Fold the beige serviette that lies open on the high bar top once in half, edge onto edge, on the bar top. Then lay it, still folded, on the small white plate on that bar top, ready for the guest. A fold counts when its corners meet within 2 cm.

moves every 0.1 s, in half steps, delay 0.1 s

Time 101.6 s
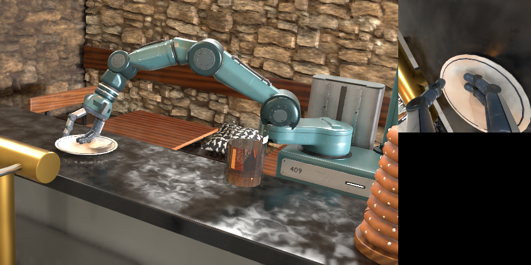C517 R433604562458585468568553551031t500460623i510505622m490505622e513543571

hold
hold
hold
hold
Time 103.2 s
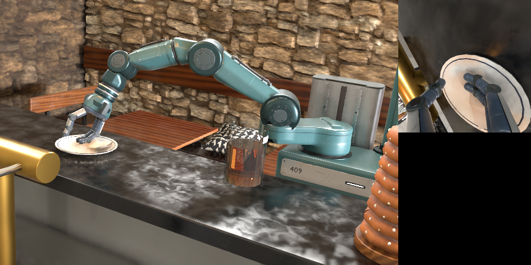C517 R433604562458585468568553551031t500460623i510505622m490505622e513543571

hold
hold
hold
hold
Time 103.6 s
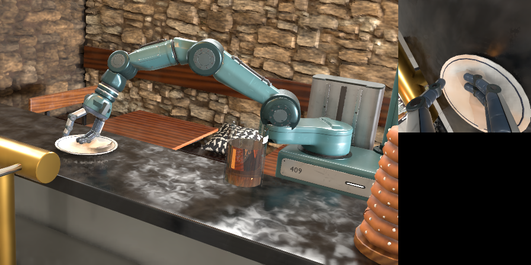C517 R433604562458585468568553551031t500460623i510505622m490505622e513543571

hold
hold
hold
hold
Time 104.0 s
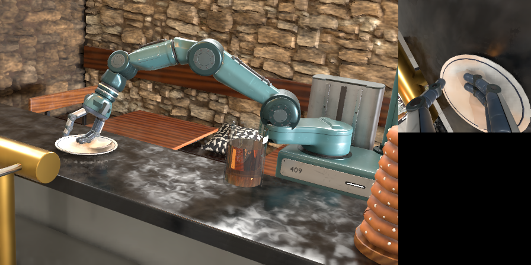C517 R433604562458585468568553551031t500460623i510505622m490505622e513543571

hold
hold
hold
hold
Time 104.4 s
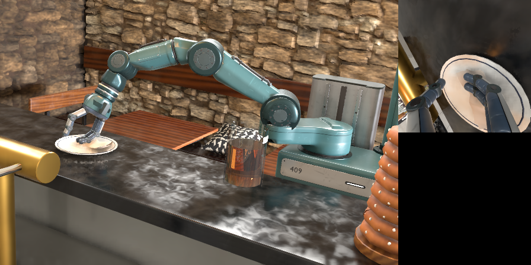C517 R433604562458585468568553551031t500460623i510505622m490505622e513543571

hold
hold
hold
hold
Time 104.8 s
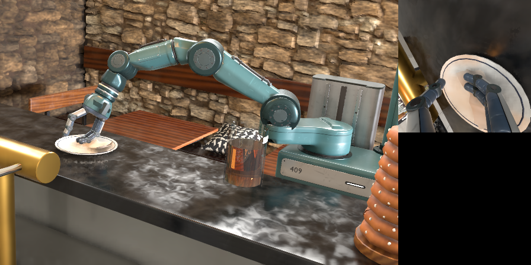C517 R433604562458585468568553551031t500460623i510505622m490505622e513543571

hold
hold
hold
hold
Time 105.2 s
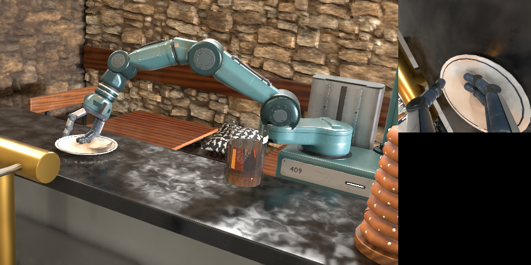C517 R433604562458585468568553551031t500460623i510505622m490505622e513543571

hold
hold
hold
R502494500500502502500
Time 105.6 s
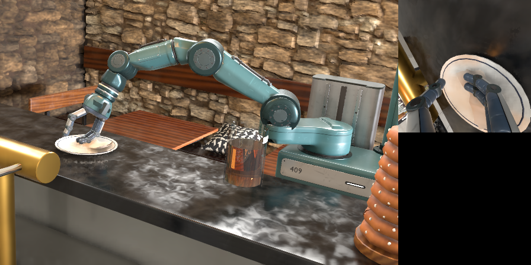C517 R433604562458585468568553551031t500460623i510505622m490505622e513543571

R502486500
R504480503497500504500
R505476507495500507500
R508474513490500515500
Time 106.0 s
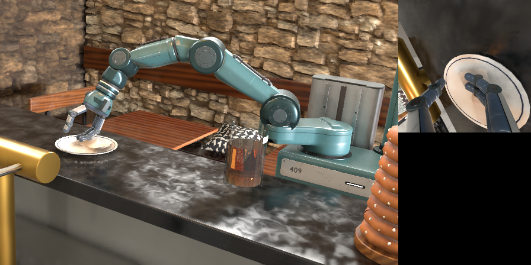C517 R433601563456583467567555549032t500460623i510507623m490506623e514542571

R511476520487498520500
R512480526482498524500
R512484528482500524500
R509490520490502515500
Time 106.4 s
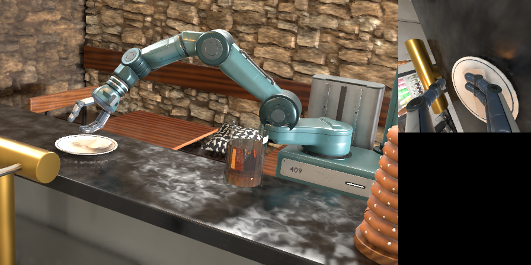C517 R434596567444571458557570542032t500460623i510507623m490506623e519537575

hold
hold
hold
hold
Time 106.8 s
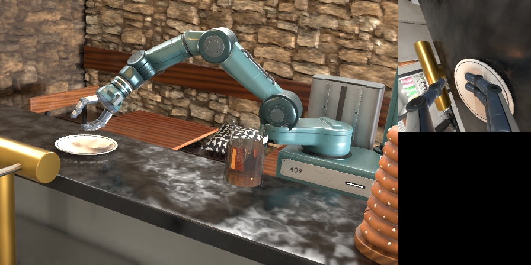C517 R435595569441568457555573540032t500460623i510507623m490506623e520536576

hold
hold
R516498499503498496500
R533496497505498493500
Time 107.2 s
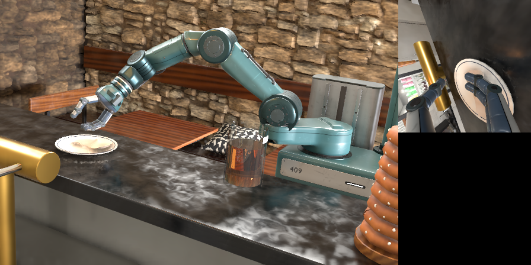C517 R435595569441568457555573540032t500460623i510507623m490506623e520536576

R549498496507500491500
R559504495508500489500
R557508495508498489500
R549510496508498489500
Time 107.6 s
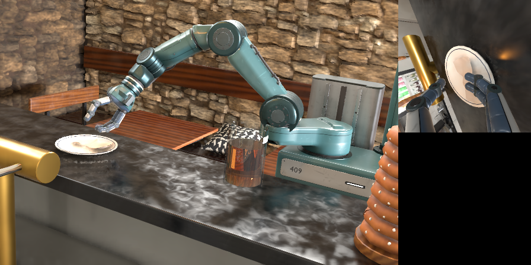C517 R446596568446574460560567544032t500460623i510507623m490506623e526530573

R535510497505500491500
R525508498505500495500
R512504498
R506502499500500498500
